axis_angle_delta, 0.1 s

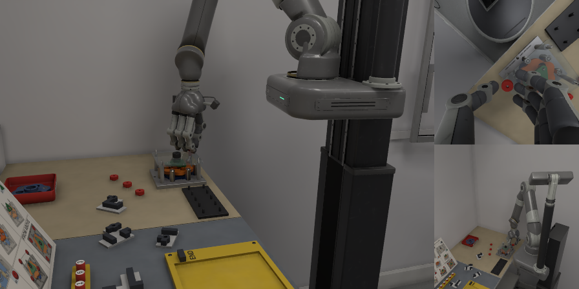R 368 -211 96, 0 0 -100, 65 76 0, 31, tips 0 -28 176, 30 26 178, 0 26 178, -30 26 178. Base. Camera 500 1081 467, -16 -95 -28, -99 16 2

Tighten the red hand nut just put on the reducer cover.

position: 0.1 -0.1 0.0; rotation: 0.01 0.01 1.00 28.5; gripper: 3.1; thumb: 0.0 0.0 0.0; index: 0.0 0.0 0.0; middle: 0.0 0.0 0.0; ring: 0.0 0.0 0.0
base: 0.0 0.0 0.0
